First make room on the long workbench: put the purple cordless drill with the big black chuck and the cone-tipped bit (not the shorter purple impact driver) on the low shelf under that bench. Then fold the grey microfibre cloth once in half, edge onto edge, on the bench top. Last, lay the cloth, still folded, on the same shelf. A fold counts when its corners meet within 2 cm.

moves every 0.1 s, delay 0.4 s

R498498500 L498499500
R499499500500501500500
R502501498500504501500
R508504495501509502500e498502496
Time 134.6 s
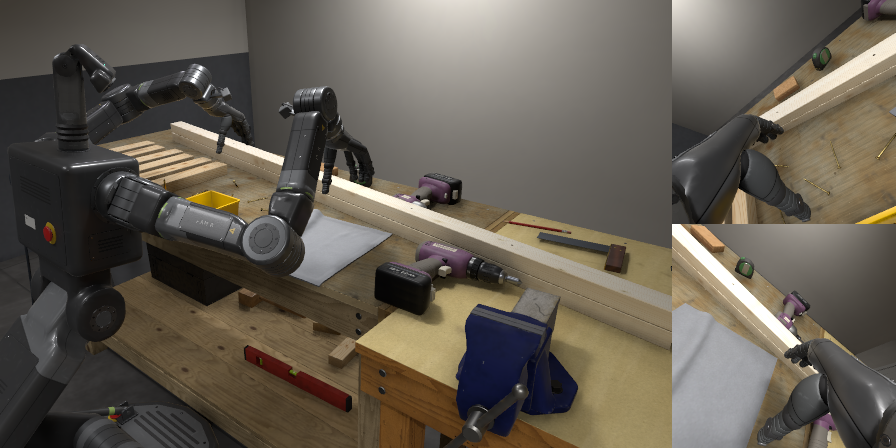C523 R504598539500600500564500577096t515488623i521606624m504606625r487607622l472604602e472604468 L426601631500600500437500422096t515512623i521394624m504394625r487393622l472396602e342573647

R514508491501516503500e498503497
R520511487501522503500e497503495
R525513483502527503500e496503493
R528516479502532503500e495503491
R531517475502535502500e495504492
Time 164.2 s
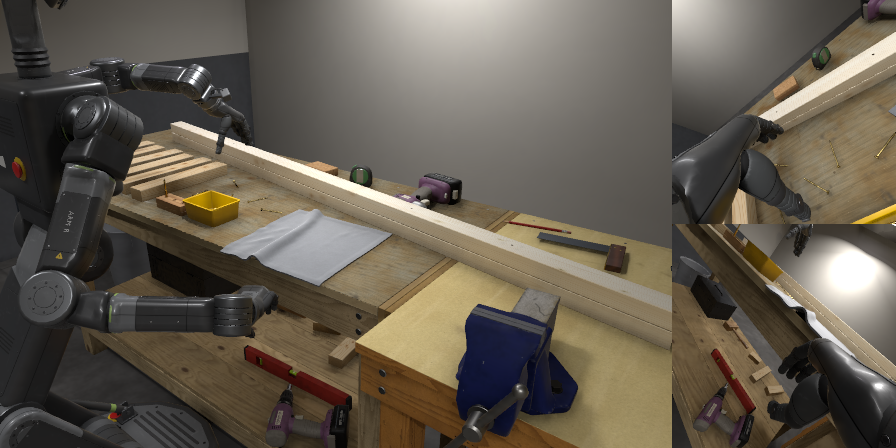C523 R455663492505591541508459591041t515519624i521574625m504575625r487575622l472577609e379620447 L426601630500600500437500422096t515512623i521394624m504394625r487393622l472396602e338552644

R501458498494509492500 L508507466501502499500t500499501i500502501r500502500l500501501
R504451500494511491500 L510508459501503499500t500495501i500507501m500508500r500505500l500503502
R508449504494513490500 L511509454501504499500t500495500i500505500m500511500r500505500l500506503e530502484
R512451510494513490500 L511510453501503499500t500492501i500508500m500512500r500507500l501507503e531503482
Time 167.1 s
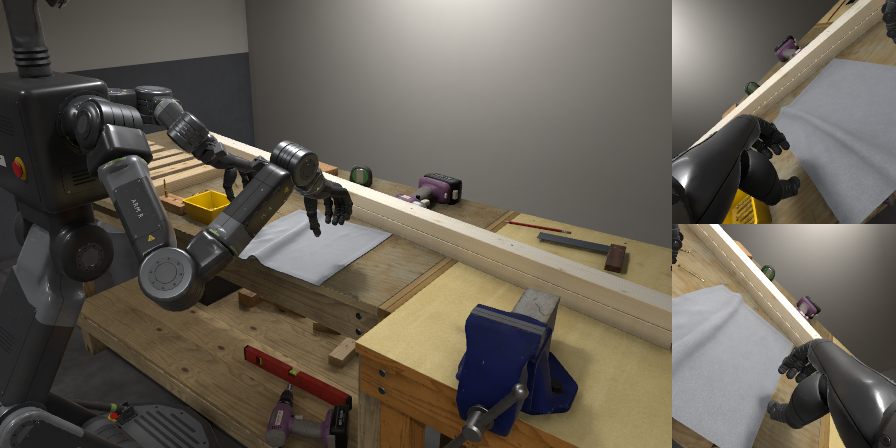C523 R494616518507599512550486586041t515519624i521574625m504575625r487575622l472577609e430610448 L444616559507600506424509435040t515481624i521426625m504426625r488425622l473423609e378566607

R521527527495504503500i500501500 L520528518498503503500t500502500i500499500m500499500e495529496
R523530529494504503500t500499500i500501500 L522531520497503503500i500499500m500499500l500499500e496524495
R522529527495504503500t500499500i500501500m500501500r500501500l500501500 L521530519497503502500i500499500r500499500e496522494
R516525521496503502500 L515525515498502501500e497519493
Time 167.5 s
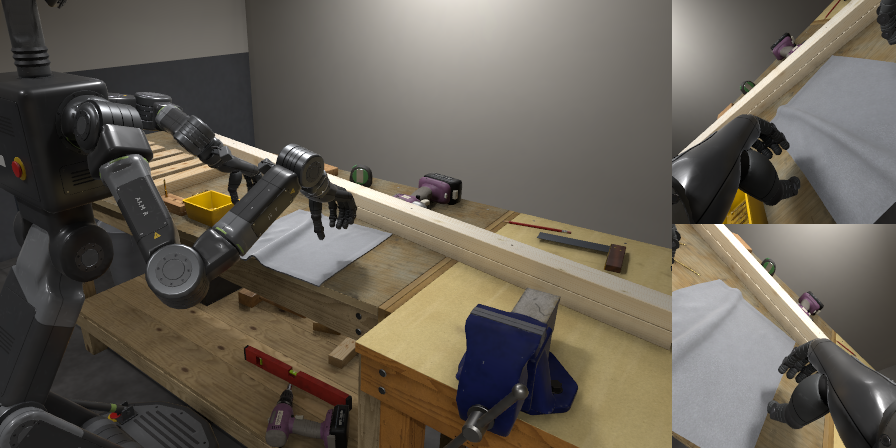C523 R497620521505599509552490585042t515519624i521575626m504575625r487576622l472578609e433609450 L447620561505600504423507436041t515481624i521425625m504425625r488424622l472422609e377571608

R510519514 L509520509499501501500
R504514507499501500500 L504514504500501500500
R500511502 L500511500
R498508500 L498508499
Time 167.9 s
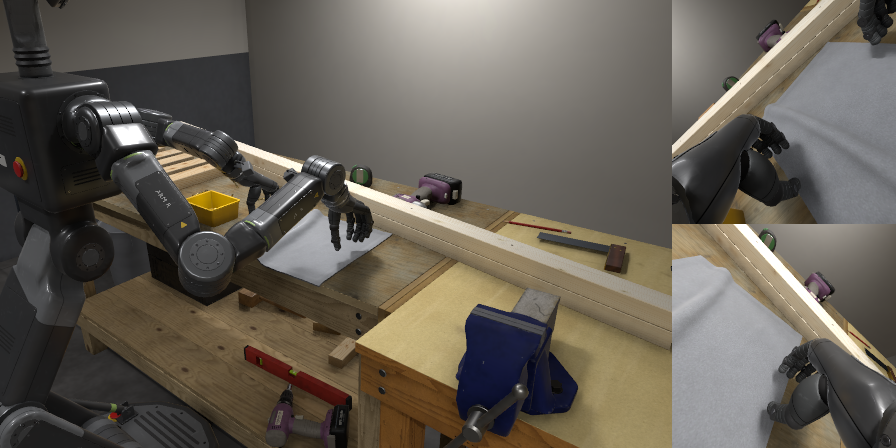C523 R507634533499600500557500582044t515518624i521576626m504576626r487577622l472579609e444607459 L456634569500600500420500440043t515482624i521424625m504424625r488423622l472421609e375583606

R498506500 L498506500
L499503501
R499503500500500500500
hold
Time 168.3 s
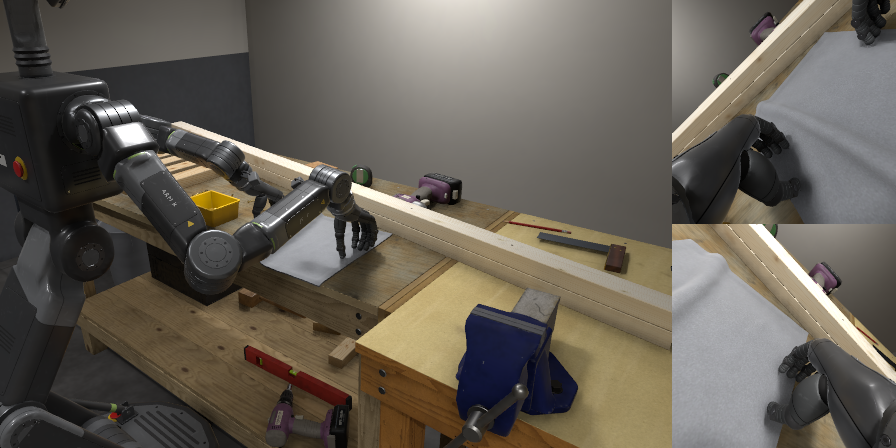C523 R509640535499600499558501582044t515518624i521576626m504577625r487577622l472579609e444609461 L458640570500600500420500440043t515482624i521424625m504424625r488423622l472421609e374586605

Ri501501500 Li500499500
Rt500503500i500497500m500497500r500497500l500498500 Lt500498500i500503500m500502500r500503500l500502500
Rt500505500i500495500m500495500r500494500l500496500 Lt500495500i500505500m500505500r500505500l500505500
Rl500495500 Lr500505500
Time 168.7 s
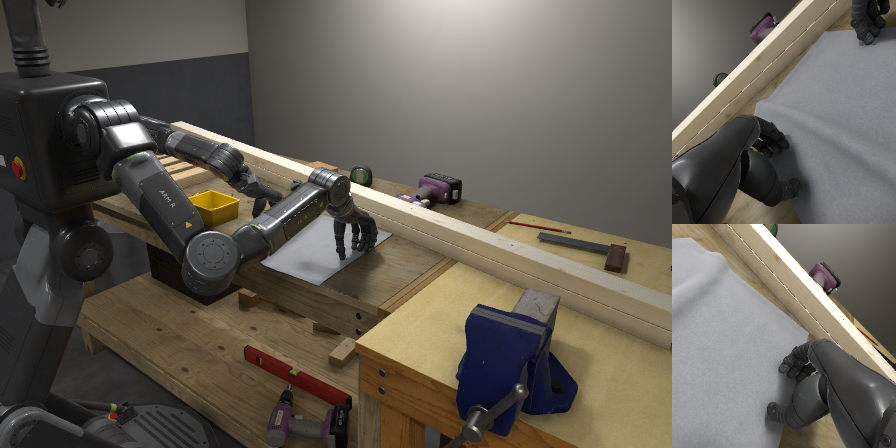C523 R509640535500600500558500582044t515517624i521576625m504576625r487577622l472579609e444609461 L458640570501600500420501440044t515482624i521424625m504424625r488423622l472421609e374586605

Rt500505500i500495500m500495500r500494500l500495500 Li500505500m500505500r500505500l500505500
Rt500505500i500495500m500495500r500494500l500495500 Lt500496500i500505500m500505500r500505500l500505500
Rt500505500i500495500r500494500l500495500 Li500505500r500505500l500505500
Rt500505500i500495500m500496500r500494500l500495500 Lt500496500i500505500m500505500r500505500l500505500
Rt500506500i500494500m500496501r500494500l500495500 Lt501496500i500506500m500505500r500505500l500505500
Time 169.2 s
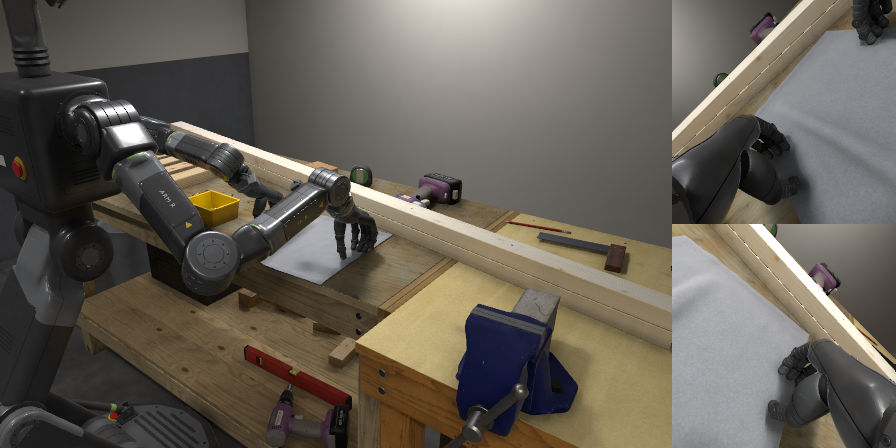C523 R509640535500600500558500582037t515520625i521572625m504572625r487572622l472575609e444609461 L458640570501600500420501440037t515479624i521428625m504428625r488428622l472426609e374586604

Rt500506500i500494500m500496501r500494500l500495500 Lt501495500i500506500r500505500l500505500
Rt500506500i500494500m500495500r500494500l500495500 Lt501495500i500506500m500505500r500505500l500505500
Rt500506500i500494500m500494500r500494500l500494500 Lt500495500i500506500m500504500r500505500l500505500
Rt500507500i500494500m500495500r500494500l500494500 Lt500495500i500507500m500504500r500505500l500505500
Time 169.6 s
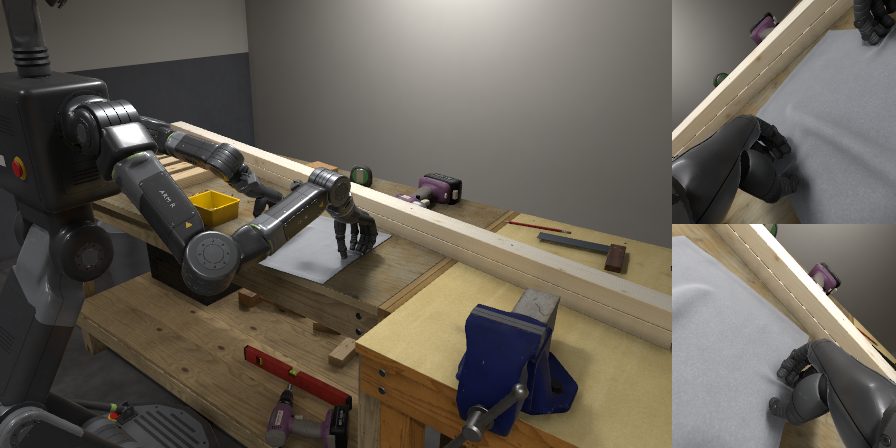C523 R509640535500600500558500582027t515525625i521566626m504567625r487563622l472568609e444609461 L458640570501600500420501440028t514477624i521434626m504434625r488435622l472433609e374586604

Rt500507499i500493499m500495500r500494500l501494500 Lt500494500i500507499m500505500r500505500l500506500
Rt500507499i500493499m500495500r500494499l501494500 Lt500494500i500507499r500505500l500506500
Rt500507500i500493500m500495500r500494499l500494500 Lt500494499i500507499m500505500r500505500l501506500
Rt500506500m500495500r500495500l500494500 Lt500493500i500505500m500505500r500505500l501506500
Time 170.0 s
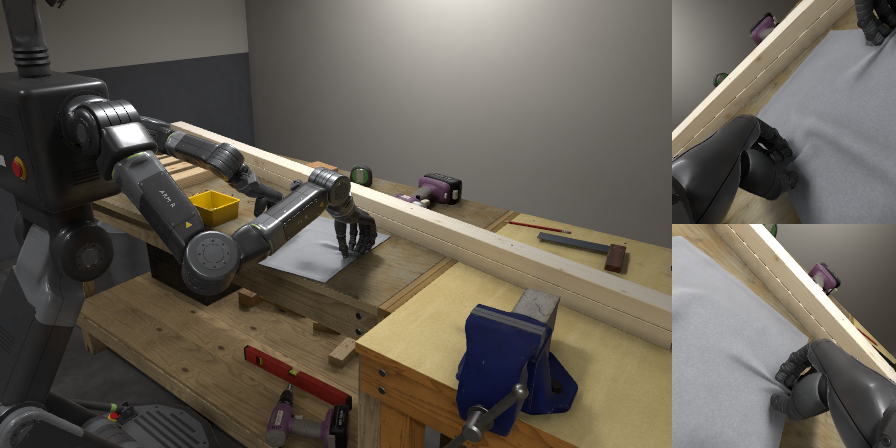C523 R509640535500600500558500582014t515531625i521559626m504560625r487556622l472561609e444609461 L458640570501600500420501440018t515472625i521440626m504439625r488441622l472439609e374586604

Rt500507500i500493499m500495500l500494500 Li500505500r500505500l500506500
Rt500503499i500493498m500494500 Lt500494500i500506499m500505500r500505500
Ri500495498m500494499 L499503500t500497499i500506498m500505500r500504500
R498504499t500505498 Lm500506500
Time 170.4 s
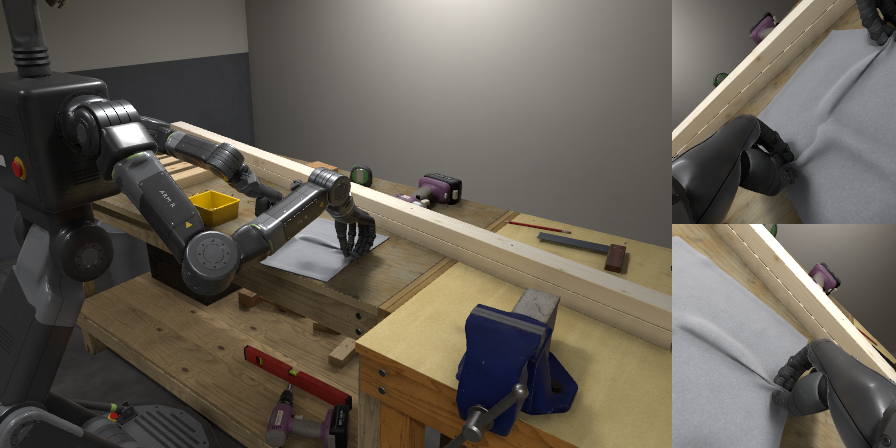C523 R509640535500600500558500582005t515535626i521554627m504555626r487549622l472553610e444609461 L458640570500600500420500440006t515467625i521447626m504445625r488447622l472446609e374586604

R498504499t502521494i499491497m501496498 Li500502499m500506499
Rt503533488i498485494m501494496 L498503500t501483495i499507497m500503498
Rt505541481i498481491m501491494 Lt503471489i498513495m500505496
Rt505540481 Lt505462483i498518492m501508495
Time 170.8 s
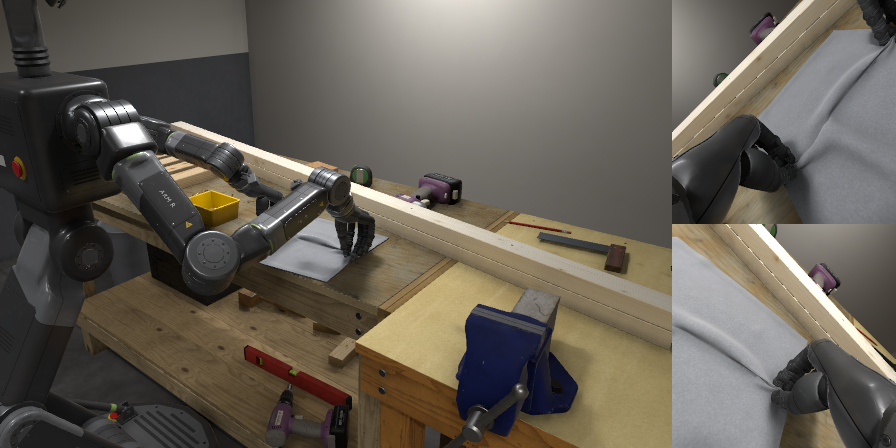C523 R509640535500600500558500582004t515533626i521551626m503551626r487547622l472549609e444609461 L458640570500600500420500440003t515467625i521450625m504449626r488452622l472451609e374586604

R499502500i500479491 L499501501m501508495
R499494500 L499493502i500519491
R499484501 L499484501m501509495
R499476501 L499477501
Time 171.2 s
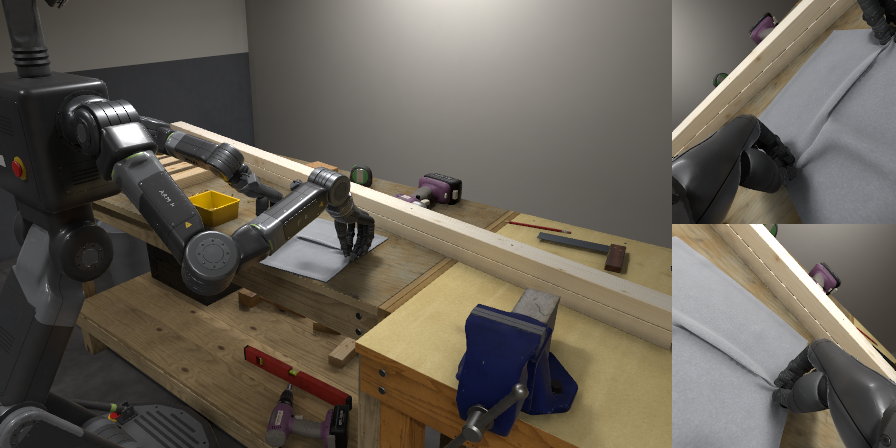C523 R509640535500600500558500582001t514536626i520552626m504552625r487547622l472549609e444609461 L458640570500600500420500441000t514465625i519450626m504449625r488453622l472451609e374586604

R498475500 L498476501
R498484500 L498484500
R499493500
L499498500
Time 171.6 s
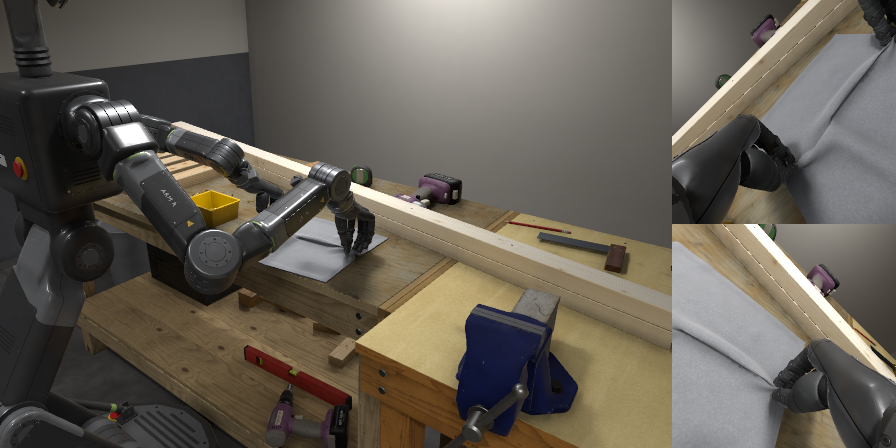C523 R509635535499600500558501582001t514536626i521552626m504552625r487547622l472549609e445607460 L458635570500600500420500440000t515464625i520449626m505449625r488453622l472451609e374584605

hold
hold
hold
R498499501
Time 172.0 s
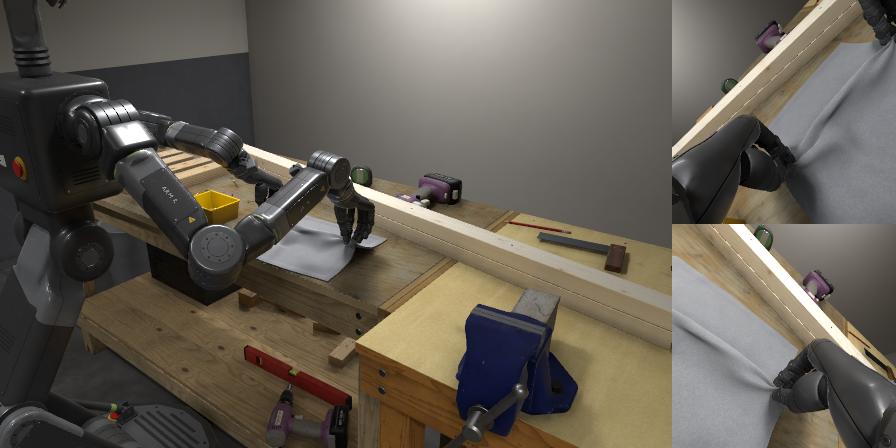C523 R509631535500600500558500582001t514536626i521552626m504552625r487547622l472549609e447606460 L457631570500600500420500440000t515464625i520449626m505449625r488453622l472451609e375583606

L498499501
hold
L498499500
hold
hold
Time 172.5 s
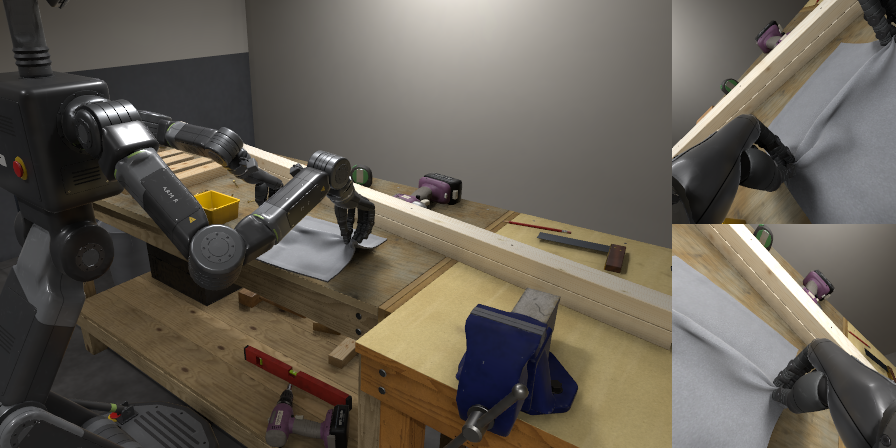C523 R509631535499600500558500582001t514536626i521552626m504552625r487547622l472549609e447606460 L457631570500600500420500440000t515464625i520449626m505449625r488453622l472451609e375583606

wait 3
R491490499501498499500 L493490501499503501500e498493507
R483480497503496498500 L486480502497506502500e495490515
R476470495505495497500 L480471504495508502500e491484523
R471465493506494497500 L476466504495510503500e490474527
R470463492506493497500 L474463502495511504500e490463527
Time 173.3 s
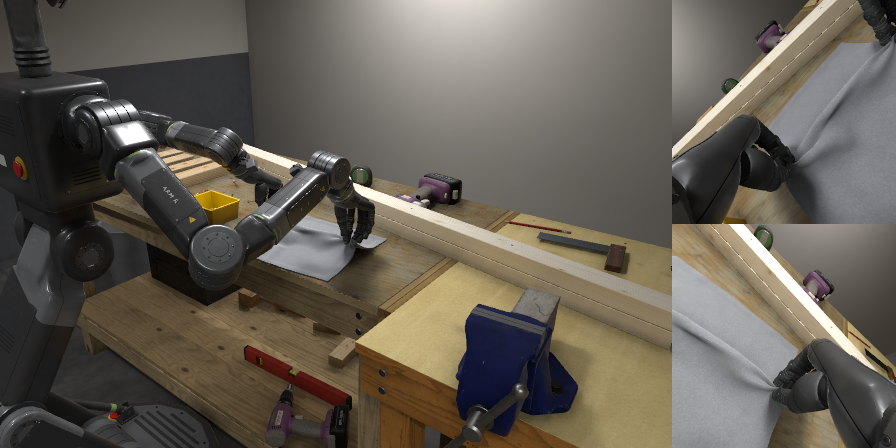C523 R508630535500600500557500582001t514536626i521552626m504552625r487547622l472549609e446606460 L456630570499600500419499442000t515464625i520449626m505449625r488453622l472451609e374582607

R470464490505493497500 L474463499495510504500e491457523
R472465483505494497500 L475464490495507504500e495457514
R473466476505495498500 L475466480495504504500e500459504
R473468471505497499500e482508494 L474468472495502504500e502459498
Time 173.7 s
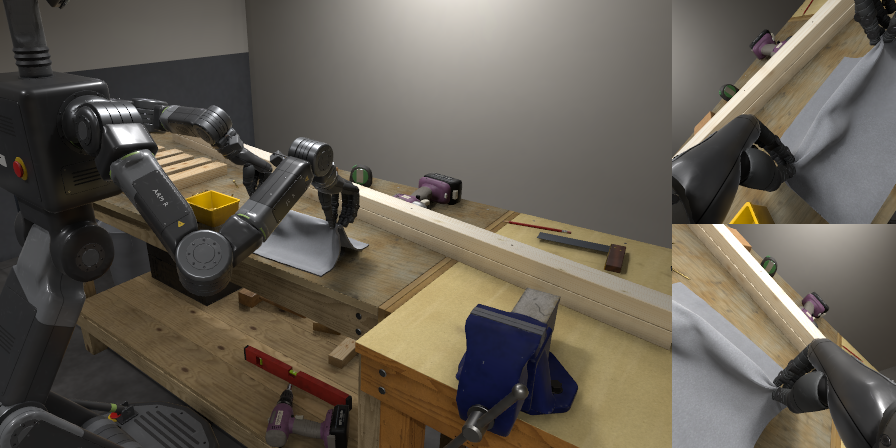C523 R498618533504600508551492586001t515536626i521552626m503552625r487547622l472549609e443606455 L449618571496600494413494452000t515463625i521449626m505449625r488453622l472451609e371575616

R473472468504497498500 L474472469496501503500
R472484467503498499500 L473484468497501503500e506479491
R472495466502498499500 L472496467497501503500e508483488
R473506467502498499500 L472506467e508489489
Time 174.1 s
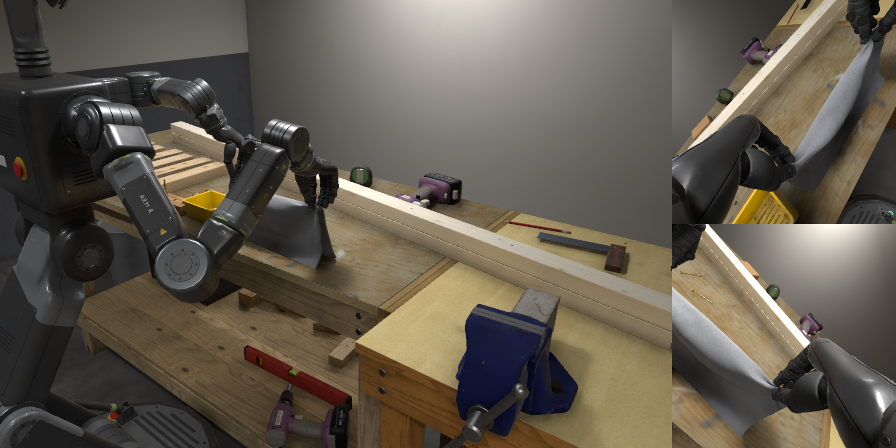C523 R486602524508598516543482588000t515537626i521552626m503552625r487547622l472549609e434608450 L437602564490599487409485460000t515464625i521449626m505449625r488453622l472451609e368554623

R475514469502498499500 L474514470498500502500
R482524479 L482524480
R492531492500500501500 L493532492
R508527512 L508527511e499523503
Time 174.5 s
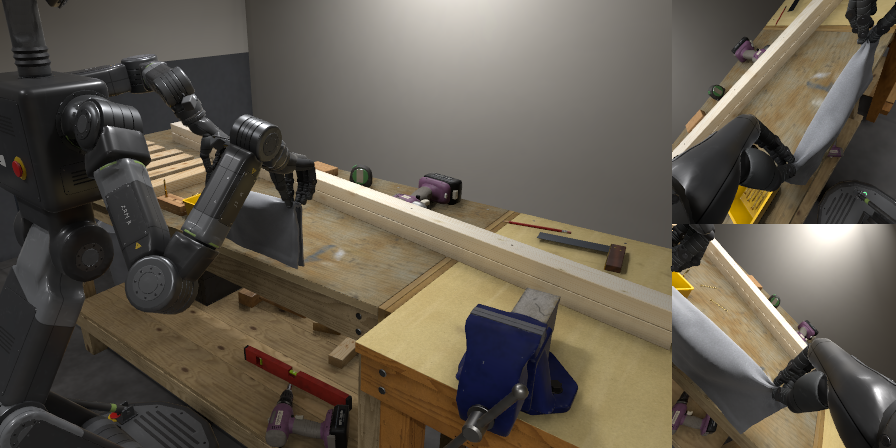C523 R476599511510597520541478589000t515537626i521553626m503552625r487547622l472549609e425613448 L427599552487598484410481462000t515464625i521449626m505449625r488453622l472451609e370548620

R522517528498501501500e516503510 L522517528501500499500e493524510
R529510538497501501500e534499511 L529510539501500498500
R530509540497501501500 L530510540502500498500
R529510539496502501500 L528510537503499497500e493518507
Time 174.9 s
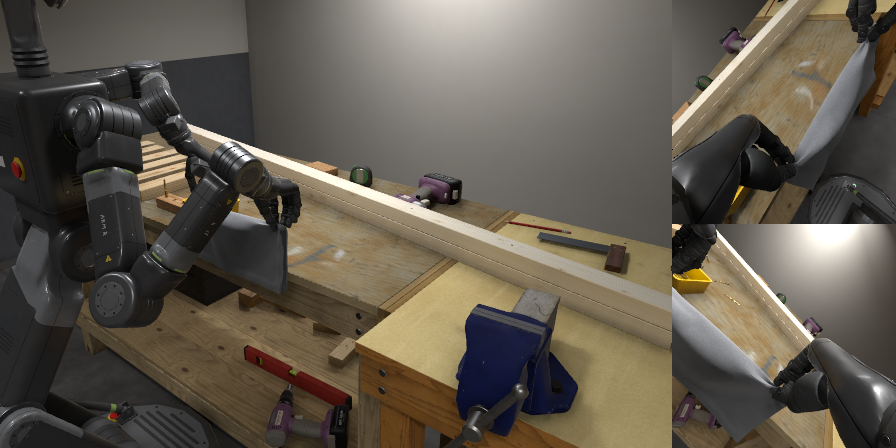C523 R471611505509597522540476588000t515537626i521553626m503552625r487547622l472549609e408621451 L422611546485597483410480462000t515464625i521449626m505449625r488453622l472451609e373554617

R527515536495503502500 L525516534504499496500e495522504
R525519533494504503500 L523520532505499496500e496526501
R524521531494505503500 L522522530506499495500e496528499
R522524529494505503500m501491495 L520525527506498495500e496533496
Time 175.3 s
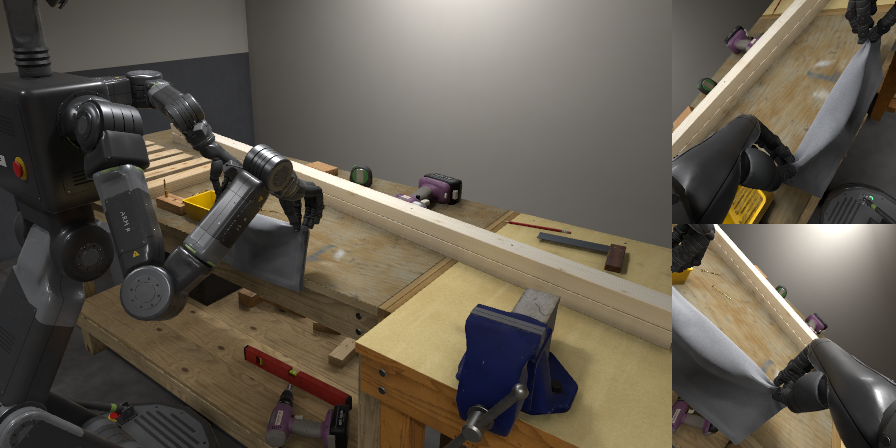C523 R484616521507598517542482589000t515537626i521553626m503552625r487547622l472549609e423620455 L435615561488598486410483461000t515464625i521449626m505449625r488453622l472451609e369560622

R519525526493504503500 L518526524506498495500e497528495
R517524524494504502500 L516524521505499495500e498523494
R516521522495503501500 L514522519504499496500e497524494
R514518520497502501500 L513519518503499497500e498521493
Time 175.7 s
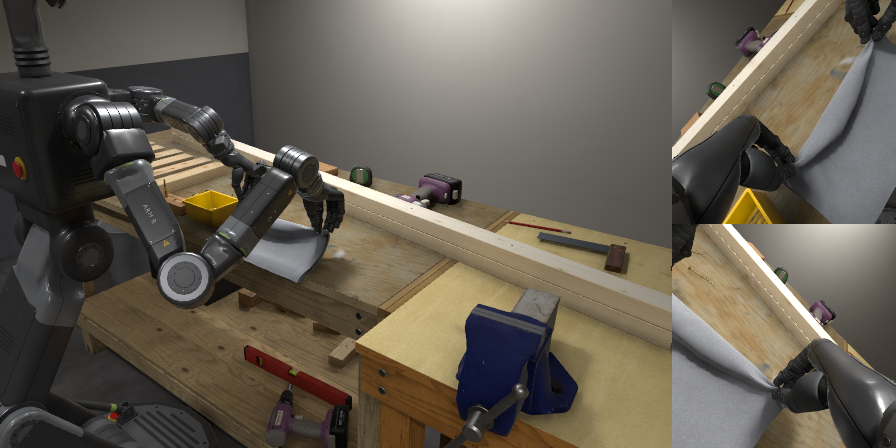C523 R494626534503600508548492588000t515537626i521552626m503551625r487547622l472549609e435617462 L445625574494600493410492458000t515463625i521449626m505449625r488453622l472451609e367572622

R513513517 L511515516502500498500e500511495
R510509514500501500500 L510510513
R507506510 L507506510
R503503505 L503502505
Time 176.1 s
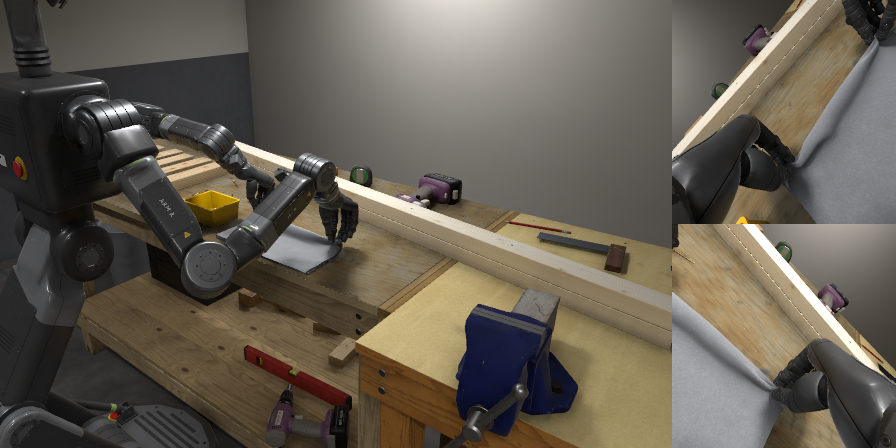C523 R501635542500600500551500586000t515536626i521552626m503551625r487547622l472549609e442616470 L452635583499600499410498457000t515463625i521449626m505449625r488453622l472451609e365582620

L500500502
R499499500
hold
Rt505538482
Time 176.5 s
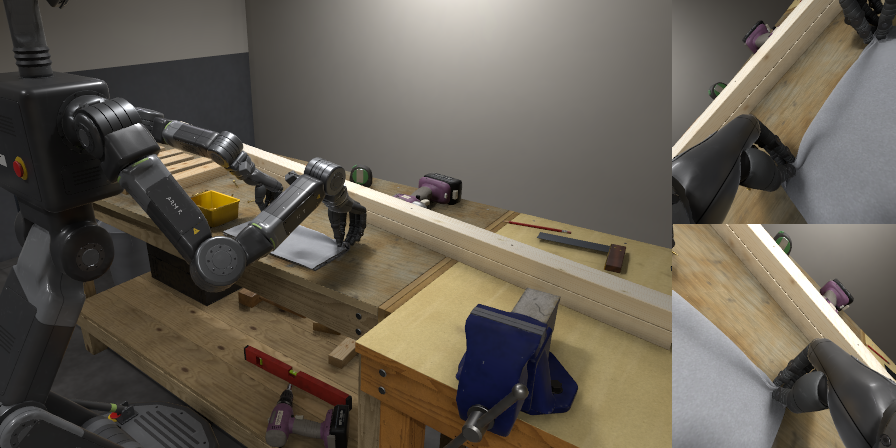C523 R505639547499600500552501586000t515536626i521552626m503551625r487547622l472549609e443617474 L456638587500600500410500457000t515463625i521449626m505449625r488453622l472451609e366583619

Rt503528488i499487494m501497497r500505500l499504500 Lt503475489i499512494m499503497r499496500l499496500
Rt501507496i500503500m501507500r500510500l499510501 Lt501494496i500495500m499492499r500491500l499489501
Rt500492499i500511500m501511500r499517500l499518500 Lt500508500i501487500m499489500r499479502l500481501
Rt501489499i501513499m500513500r500512500l501515500 Lt500511500i501485500m500487500r500484501l501486500
Rt500488500i501515499m500511500r501508500l501509499 Lt500513501i501487499m500489501r500490499l501493499
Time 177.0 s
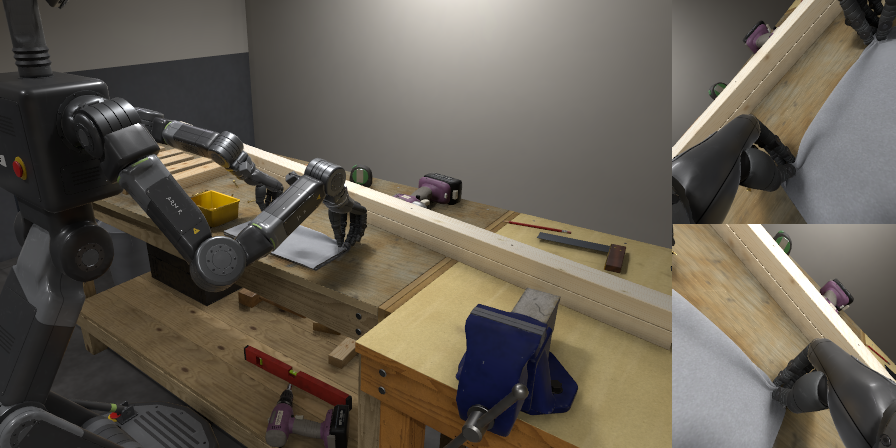C523 R505639547499600500552500586001t515537626i520553626m503552625r487548622l472550609e443617474 L456638587500600500410500457000t515463625i520448626m505449625r487452622l472450609e365583619

Rt500491500i500506499m500505500r501505500l501504499 Lt500506500i500495499m500495500l501497499
Rt500494500i500500499 Lt500503500
R498497500t500494500i500499500m500501501r500504500l500503500 L498498500t500503500i499500500m500499500r500498500l500496500
R499493500m500501500 L498493500t500502500
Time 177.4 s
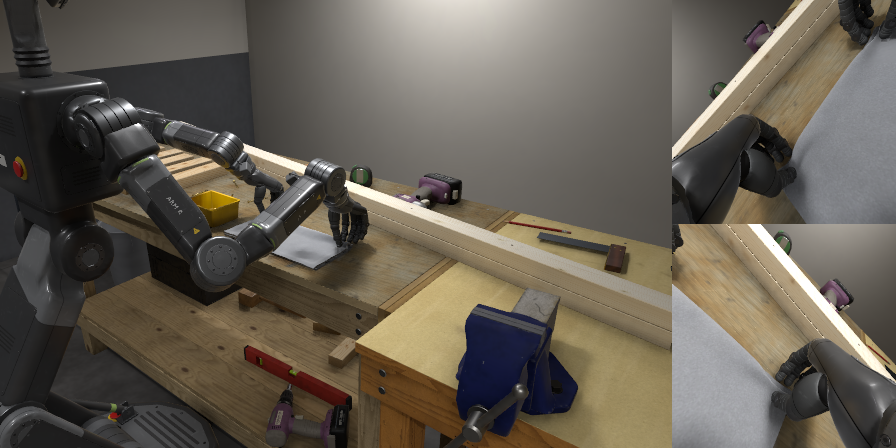C523 R505639547499600500552501586023t515529624i521566626m504566625r487563622l472567610e443617474 L456639587500600500410500457023t515471624i521433626m504434625r487434623l472433610e365583619

R499487499t500495499i500503500m500503500r500504500l500504500 L499487499t500504500i500497500m500497500r500496500l500496500
R497480498500499500500t501500500 L498481497500499499500t500502500m500497500
R494476495501497499500t500501500i500502500m500503500r500503500l500503500 L495476494501498499500t500502500l500497500
R487471486502493498500t500502501e499496487 L487471486502495498500
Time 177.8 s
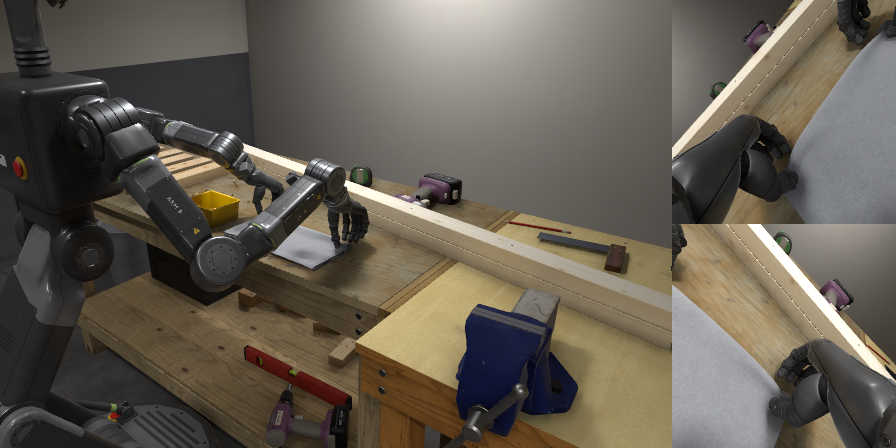C523 R505638547499600500552500586032t515522624i521568625m504568625r488568622l472570609e444616474 L455638587500600500410500457028t515475624i520432625m504432625r487432622l472430609e365583620

R481470477504490498500i500501500 L480470477502493496500l500499500e505490499
R479472475504489499500 L479472475502493496500e506490497
R482478479503491499500t500501500 L482478479502494497500e507492495
R490487488502494499500 L489487488501496498500
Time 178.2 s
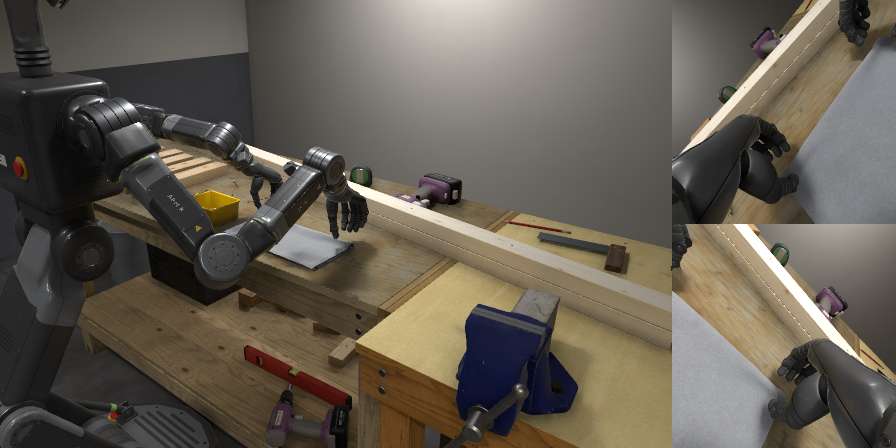C523 R503629544501600501548498588035t515521624i521571625m504571625r488572622l472573609e445614471 L454629585501600501411502454033t515477624i521429625m504429625r487429621l472426609e366579620

hold
R499499501
hold
hold
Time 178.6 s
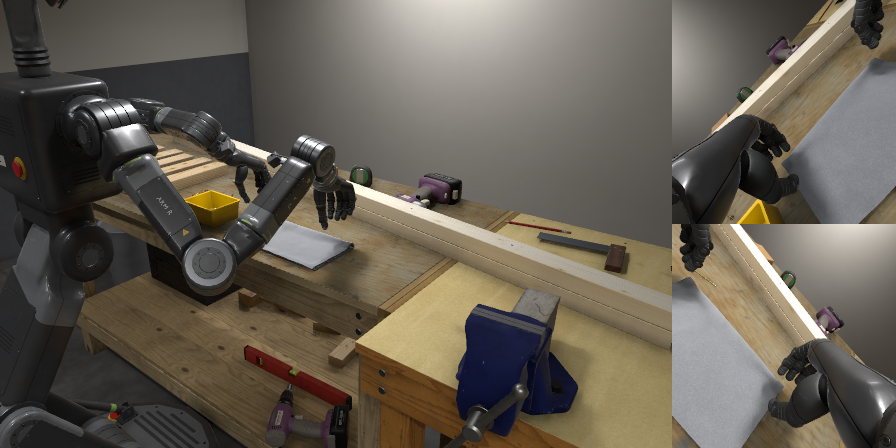C523 R496620536503600507536493593035t515522624i521571625m504571625r488572622l472574609e442613464 L447620576507600504416508446033t515477624i521429625m504429625r487429621l472426609e368576620

hold
L499499499
L499499499
hold
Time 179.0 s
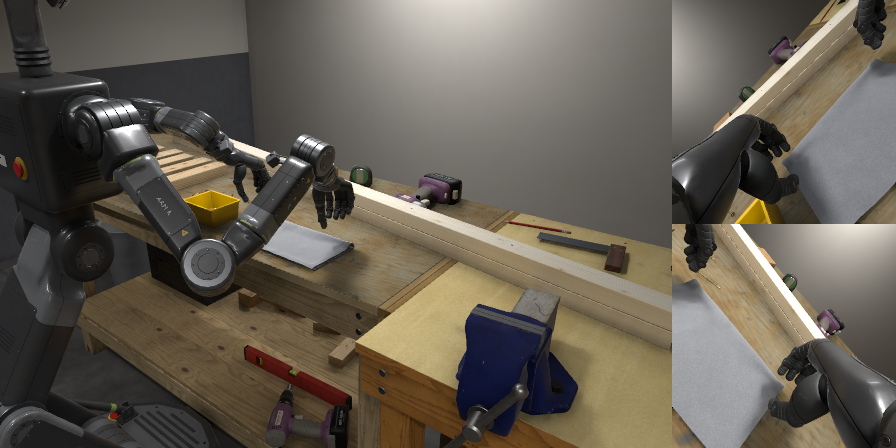C523 R496620536502600506536493593034t515522624i521571625m504571625r488572622l472574609e442613464 L447620577506600504416507446033t515477624i521429625m504429625r487429621l472426609e368576620

hold
R505506508498501501500 L504507509499500501500
R511515516497501501500 L510515518498500503500
R518523523496501501500 L516524528498500504500
R520526526496500501500 L519526531498501503500
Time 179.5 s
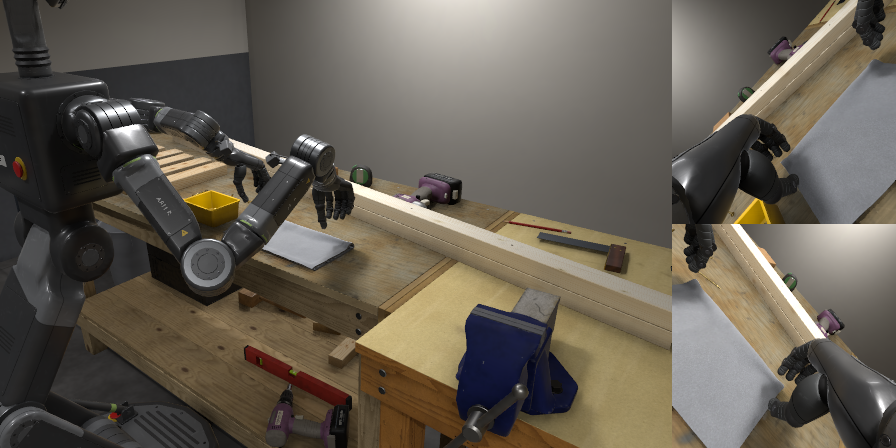C523 R496620536502600507536493593034t515522624i521571625m504571625r488572622l472574609e442613464 L447620576506600504416507446033t515477624i521429625m504429625r487429621l472426609e368576620

R516524520497500501500 L514525525498501502500
R508519512 L507520514
R501515504 L502516505500500500500e501504497
R499513500 L499514500
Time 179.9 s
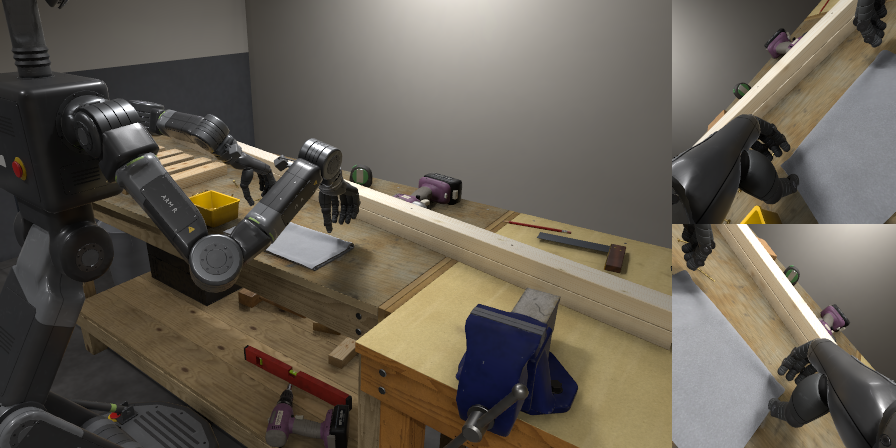C523 R502627543500600502537498593034t515522624i521571625m504571625r488572622l472574609e447612471 L452627584502600502416502446033t515477624i521429625m504429625r487429621l472426609e367580620

R499512499 L498510499
R499508500 L499508500
R498504501 L499504501
hold
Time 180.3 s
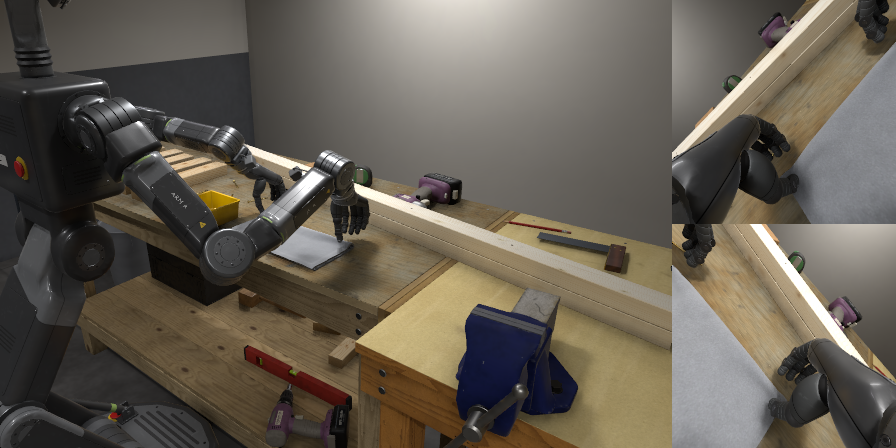C523 R505635547499600500537500593034t515522624i521571625m504571625r488572622l472574609e447613474 L455635589500600500415500447033t515477624i521429625m504429625r487429621l472426609e366582619

hold
Rt500503500i500498500m500498500r500497500l500497500 Lt500498500i500501500m500502500r500503500l500503500
R499499500t500505500i500496500m500495500r500494500l500495500 Lt500496500i500503500m500505500r500505500l500505500
Rl500495500
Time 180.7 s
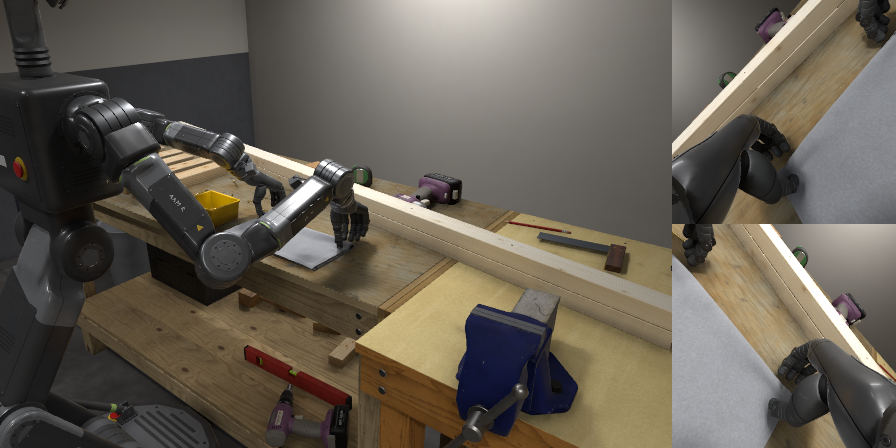C523 R505639547500600500537500593035t515522624i521571625m504571625r488572622l472574609e446615474 L455639589500600500415500447033t515477624i521429625m504429625r487429621l472426609e366583618

Rt500505500i500496500m500495500r500494500l500495500 Lt500496500i500504500m500505500r500505500l500505500
Rt500505500i500496500m500495500r500494500l500495500 Lt500497500i500503500m500505500r500505500l500505500
Ri500496500m500495500r500494500l500495500 Lt500497500i500504500m500505500r500505500l500506500
Rt500505500i500496500m500495500r500494500l500495500 Lt500496500i500504500m500505500r500505500l501506500
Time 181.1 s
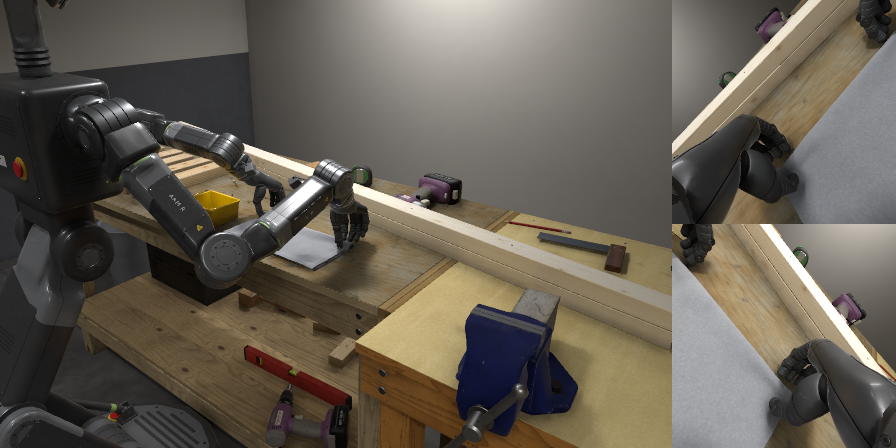C523 R505639547500600500537500593028t515525624i521568625m504567625r488567622l472569609e446615474 L455639589500600500415500447028t515475624i521432625m504433625r487433621l472430609e366583618

Rt500505500i500496500m500495500r500494500l500495500 Lm500505500r500505500l501506500
Rt500506500i500496500m500495500r500494500l501495500 Lt500496500i500504500m500505500r500505500l500506500
Rt500506500i500496500m500495500r500494500l501495500 Lt500496500i500504500m500505500r500505500l500506500
Rt500506500i500495500m500495500r500494500l500495500 Lt500495500m500505500r500505500l500506500
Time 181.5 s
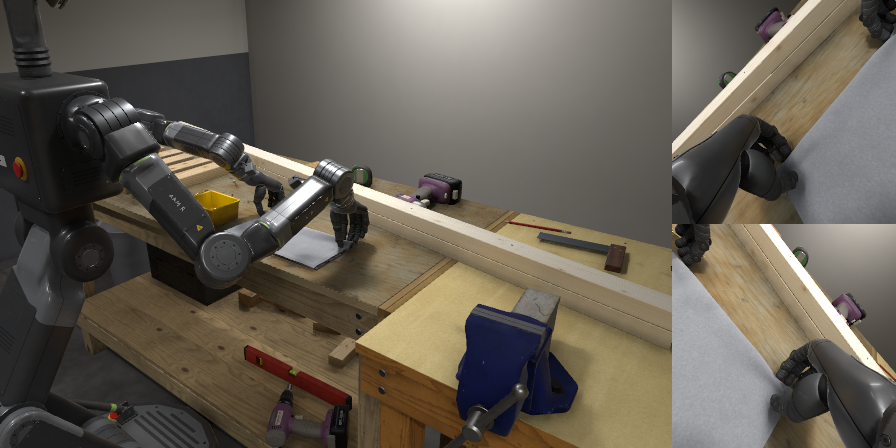C523 R505639547500600500537500593019t515529625i521563625m504562625r487560622l472563609e446615474 L455639589500600500415500447020t515472624i521436625m504439625r487439622l472437609e366583618

Rt500507499i500495500m500495500r500494499l500495500 Lt500495500i500504500m500505500r500505500l500506500
Rt501507499i500495500m500495500r500494499l500495500 Lt500495500i500504500m500505500r500505500l500506500
Rt501508499i500494500m500494499l500495500 Lt500494500i500504500m500506500r500506500l500505500
Rt501503499i500494499m500493499l500495500 Lt500494499i500505500m500506499
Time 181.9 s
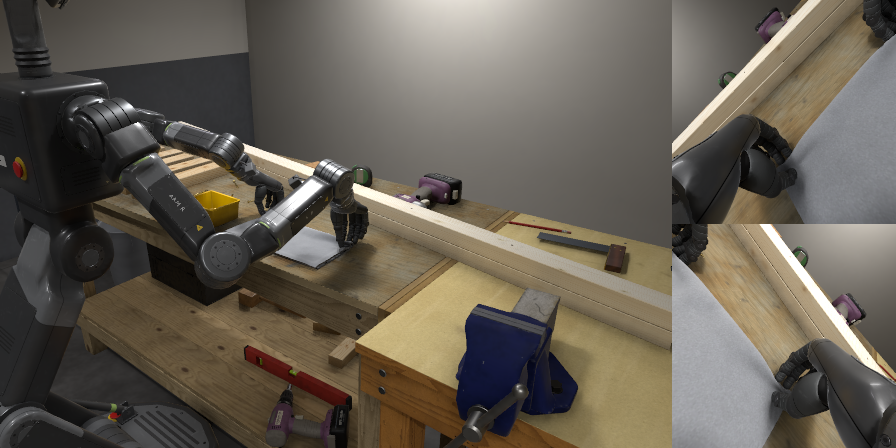C523 R505639547500600500537500593009t514534625i521559625m504556626r487553622l473557609e446615474 L455639589500600500415500447011t515468624i521440625m504445625r487445622l472444610e366583618

Ri500493499m500493499 L499500500t500492499i500505500
Ri500492499 Lt500496499i500506500
Li500507499
Rt501518495i499492497m501494497 Li500508498
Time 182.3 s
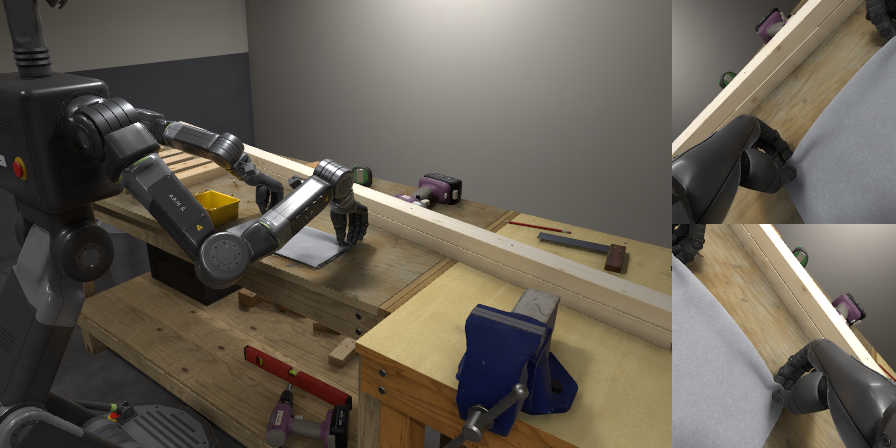C523 R505639547500600500537500593004t515536626i521555626m504553627r487547621l472551609e446615474 L455639589500600500415500447004t515466625i521444626m504449626r487452622l472451610e366583618

Rt503531489i498488495m501491495 Lt501484495i499508497m501506497
Rt505540482i497483492m501488493 Lt503471489i498513494m501509495
Lt504462482i498518491m501511494
R499498500 L498498500
